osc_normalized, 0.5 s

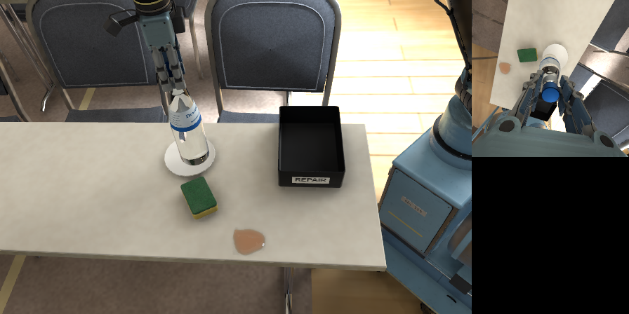R 671 678 315, -1 0 -100, 83 -56 0, 36. Camera 58 965 872, 50 -34 -79, -65 -76 -8

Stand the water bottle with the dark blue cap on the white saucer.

[0.132, 0.006, -0.100, 0.000, 0.000, 0.000, 0.57]
